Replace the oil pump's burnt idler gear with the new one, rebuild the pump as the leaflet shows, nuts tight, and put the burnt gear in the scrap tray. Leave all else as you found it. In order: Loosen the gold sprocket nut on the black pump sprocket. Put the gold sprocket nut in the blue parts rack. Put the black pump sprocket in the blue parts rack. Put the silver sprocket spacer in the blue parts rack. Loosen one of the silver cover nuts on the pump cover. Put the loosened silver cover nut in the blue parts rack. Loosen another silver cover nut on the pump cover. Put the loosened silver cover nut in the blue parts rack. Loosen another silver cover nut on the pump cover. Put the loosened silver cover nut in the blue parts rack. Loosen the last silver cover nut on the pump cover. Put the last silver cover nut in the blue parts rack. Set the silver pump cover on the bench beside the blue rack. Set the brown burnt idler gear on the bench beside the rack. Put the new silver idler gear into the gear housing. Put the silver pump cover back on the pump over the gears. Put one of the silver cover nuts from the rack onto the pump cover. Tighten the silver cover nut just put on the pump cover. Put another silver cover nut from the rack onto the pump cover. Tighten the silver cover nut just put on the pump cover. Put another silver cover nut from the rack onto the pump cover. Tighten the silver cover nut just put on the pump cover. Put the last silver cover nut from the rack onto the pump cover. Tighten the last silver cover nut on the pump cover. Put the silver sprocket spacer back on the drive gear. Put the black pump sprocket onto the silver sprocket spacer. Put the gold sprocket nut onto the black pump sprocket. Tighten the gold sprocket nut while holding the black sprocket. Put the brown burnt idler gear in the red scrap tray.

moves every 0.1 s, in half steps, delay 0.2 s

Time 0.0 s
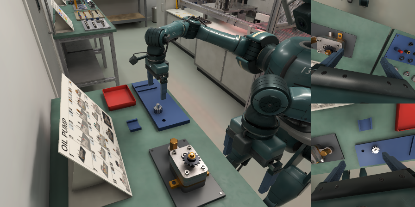C534 R499612436501600500457500590110e536568500 L551608335500600501542501409110e623563313

hold
R500494500 L500494500
R500482500e500482500 L500484500e500484500
R500472500e500470500 L500474500e500470500
R500474500e500472500 L500474500e500472500
R500488500e500486500 L500486500e500486500
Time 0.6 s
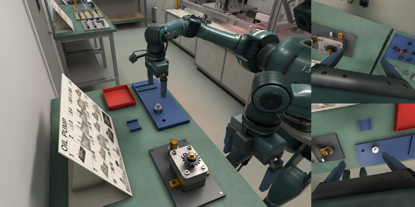C534 R499609436501600500457500590110e536566500 L551605335500600501542501409110e622562313

R500498500
hold
hold
hold
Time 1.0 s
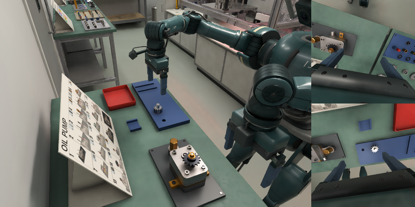C534 R499607436501600500457500590110e536562500 L551603335500600501542501409110e622558313

B503501499
B513503496
B528506491
L496504497 B540508487
B542508486
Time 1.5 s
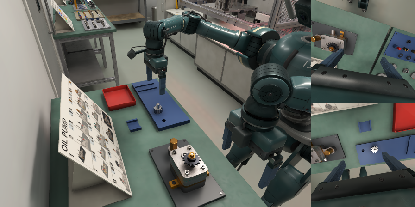C534 R497606435500600500458500591110e534562499 L548602334500600500541501409110e620558312

B535507489
B520504494
hold
hold
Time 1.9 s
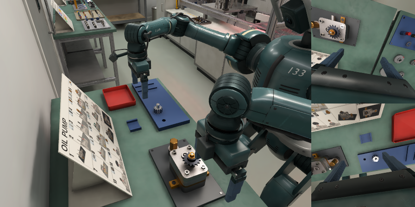C534 R482607430501600500462500592110e523562493 L530603327500600501538501407110e601558303

hold
hold
hold
hold
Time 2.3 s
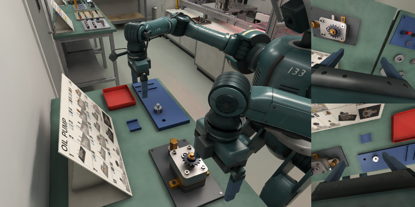C534 R483607430501600500462500592110e522562492 L530603328500600501538501407110e600558302

hold
R510486485500526500496 L502500499501496497500
R521472468500556500487 L504500500502492495500
R530474451499582503500 L510500501504484491500
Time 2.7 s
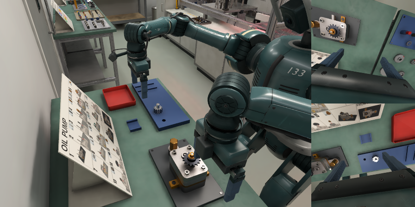C534 R483607430501600500465500594110e522562492 L530603328500600501538501408110e600558302

R536482441498602501488e500474463 L514502504507476484495
R540490435499610498500e504470457 L514504508512466480500
R540494435500610500492e504472454 L516504512515460478495
R542494436498612501500e505474456 L519504517521454475500
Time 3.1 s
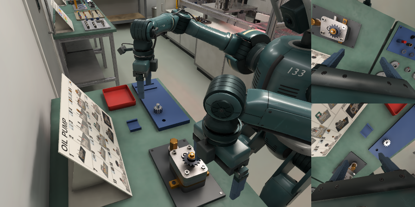C534 R490602419500600500531500595089e522557486 L532603328509599506552500414105e599558303

R542496436497614499492e507474455 L519506522527448474496
R540498437497612499500e510474451 L519512526532442475500
R542500436499612498492e512474448 L516516530538438477495
R542500436499612498500e514474447 L514518533542436481500
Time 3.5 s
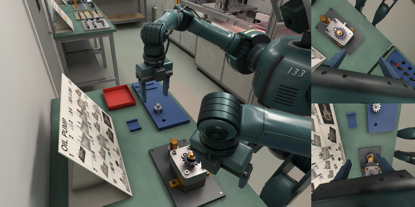C534 R500601403500600500596500529073e524550473 L537605333522592534583500445097e598562301

R540502437498612501492e518474445 L510520535545432487496
R542502436498612501500e522474445 L506524536548432492500
R542504436499612498491e526476440 L501526536549432498496
R540506437499612498500 L500528534549434505500
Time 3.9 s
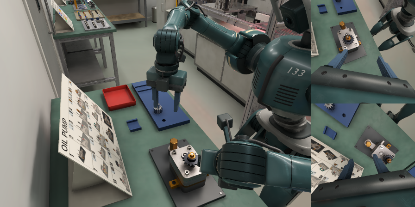C534 R508601391500600500590500455057e526545464 L539609340509575566599500487088e606569295

R541508438498612501491 L499530530545436512496
R543510437498612501500 L498532526540440515500
R543514437499612498492 L498532522537446518497
R541524438499608498500 L498528517529452520500
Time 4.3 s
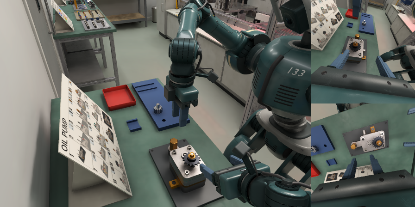C534 R517602376500600500523500403039e533541450 L539615347468547582593500537080e627581288

R537532443500602500500e539498438 L499526514525456521500
R526538460500572500500 L500522512520464519500
R513538479497538499500 L499520507514472513500
R505530493497516499500 L498516505509482509500
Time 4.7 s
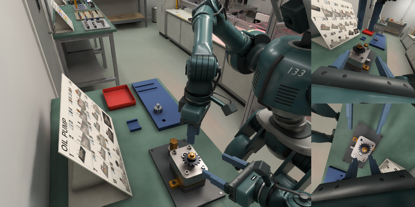C534 R525608363500600501448500415031e541539436 L539622351434522572574500567077e642589288

R502520499500504500500e492512498 L500510504506488506497
R500512500 L501504502502494504497
R500506500
hold
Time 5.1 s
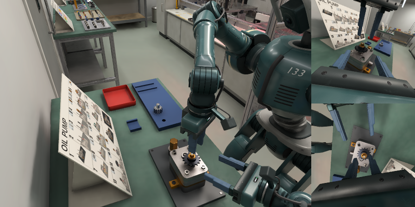C534 R526614362500600500438500422031e541542432 L539625352424514564564500577074e646595289

hold
hold
R493514504500500500489 L483502511
R488528507 L464506526
R489534506 L450512534
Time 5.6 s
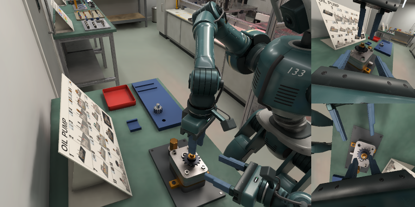C534 R526615362500600500438500421031e541542432 L539625352424514564564500577074e647595289

R496528502500502500500 L449512535
R500520500 L459508529
R500514500e491512500 L470506521
R500508500e489512504 L482504512
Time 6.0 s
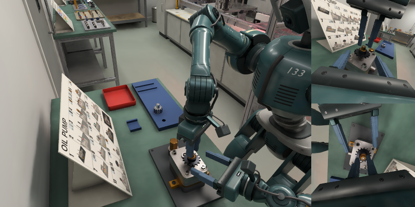C534 R524621363500600500438500422020e539545432 L529627358424514564565500576074e635601289

R500504500e491510505 L490502508500502500500
L494500506
L496500505500500500500
hold
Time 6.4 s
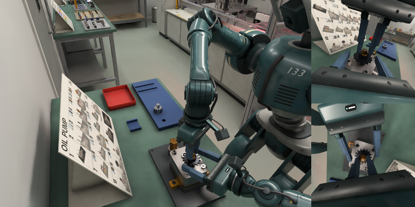C534 R524623363500600500438500422020e537547433 L524628362425514564565500576074e629603290

hold
R500500500500500500486 L501500497500500500471
hold
L500500500
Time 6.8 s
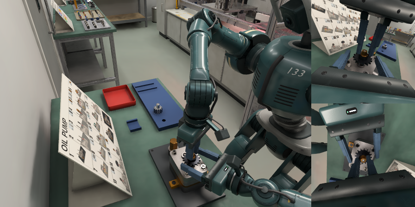C534 R524623363500600500438500422020e537547433 L524628362425514564565500576073e628603290

hold
hold
hold
hold
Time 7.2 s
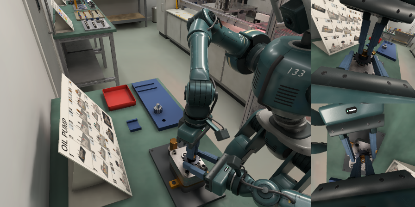C534 R524623363500600500438500422012e537547433 L524628362425514565565500576054e628603290

hold
R500500500500450500500
R500500500500400500500
R500500500500386500500
R500500500500386500500
R500500500500384500500
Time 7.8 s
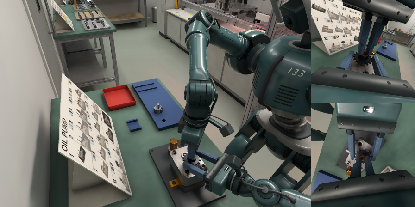C534 R524623363500600500471500404012e535549434 L524628362425514564565500576054e628603290

R501500502500384500500
R499500503498386501500
R499500503500386500500
R499500503500386500500
